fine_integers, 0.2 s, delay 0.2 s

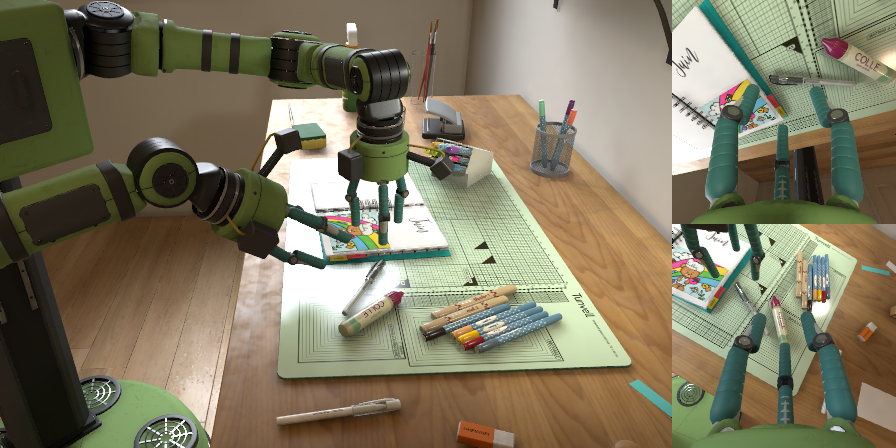R 539 222 151, 31 75 -58, 82 9 56, 44. L 504 374 99, -1 4 -100, 75 -66 -4, 62. Camera 998 -246 544, -60 63 -49, 73 68 -1
53933,22162,15051,-14929,-21775,-13274,4438,50379,37377,9863,-28256,-12684,-110,6234

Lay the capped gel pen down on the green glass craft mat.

53949,22165,15048,-14933,-21779,-13276,4437,50382,37392,10584,-28256,-12647,-69,6236
